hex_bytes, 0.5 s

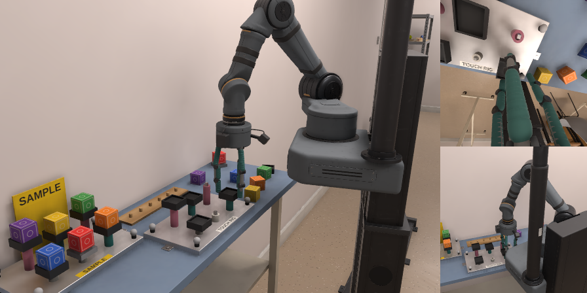R 39 467 1111, 0 100 0, -49 0 87, 68. Base. Camera 543, 0 29 96, 100 0 0

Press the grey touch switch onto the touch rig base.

65BB8F652800800800738800800800
